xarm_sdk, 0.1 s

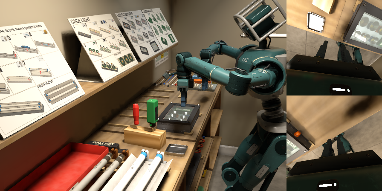R 312 -210 137, 1 0 -100, -50 -86 -1, 17. L 423 296 200, -1 0 -100, -7 -100 0, 42. Base. Camera 374 1756 675, 16 -94 -29, -99 -16 -2
right.set_servo_cartesian([312.2, -210.1, 136.7, -179.5, -0.3, -30.2])
right.set_gripper_position(132)
left.set_servo_cartesian([422.9, 296.3, 199.8, -179.9, 0.5, -4.1])
left.set_gripper_position(328)
base.move(0.0, 0.0, 0.0)

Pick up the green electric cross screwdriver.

right.set_servo_cartesian([312.3, -210.1, 136.6, -179.6, -0.2, -30.1])
left.set_servo_cartesian([473.5, 313.4, 228.6, -179.8, 0.3, -8.9])
left.set_gripper_position(556)
